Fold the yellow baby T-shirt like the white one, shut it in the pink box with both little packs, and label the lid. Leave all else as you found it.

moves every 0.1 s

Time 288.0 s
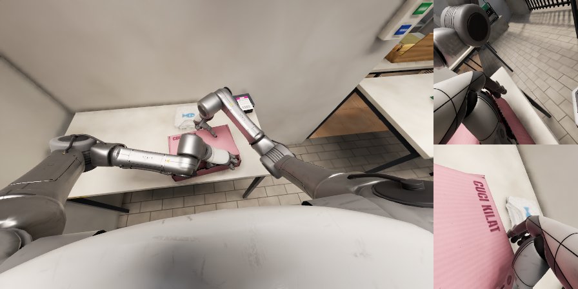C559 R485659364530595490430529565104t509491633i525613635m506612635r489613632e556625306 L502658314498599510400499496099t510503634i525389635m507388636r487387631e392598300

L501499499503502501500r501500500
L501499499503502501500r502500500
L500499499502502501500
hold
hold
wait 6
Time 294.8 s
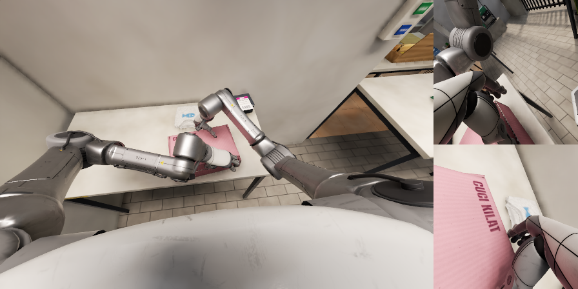C559 R485659364529595491430527566104t509492633i525612635m506612635r489613632e556625305 L502647309498599513400498498104t509510633i525389635m507388636r489387631e391596302

L493481508497497500500
L491486514496496499500
L490489517495496499500
L488496521495497499500
L487501523495499499500
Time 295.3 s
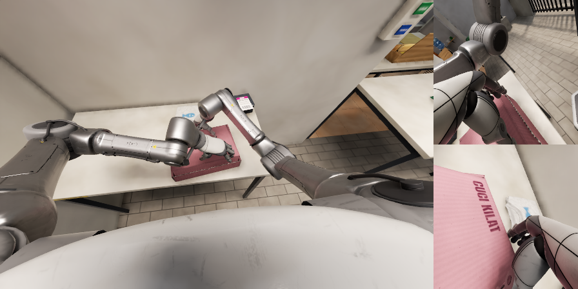C559 R485659364529595491430527566104t509492633i525612635m506612635r489613632e556625305 L497642318499600505400499493104t509510633i525389635m507388636r489387631e386586304

L488505522496500499500
L490508518496500499500
L495513509
L499515502
L501510499
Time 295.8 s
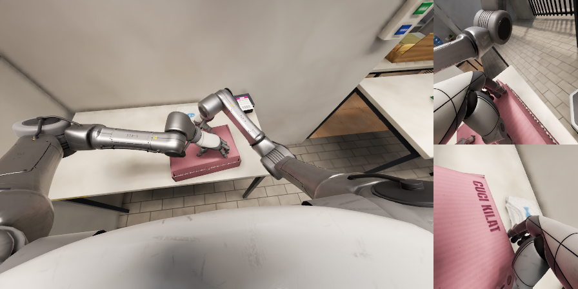C559 R485659364529595491430527566103t509493633i525612635m506612635r489613632e557625305 L494647324500600500400500493104t509510633i525389635m507388636r489387631e384583304

hold
L500500499
Li499499500
Li499498500
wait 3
L501500499
Ri501498500 L501502499
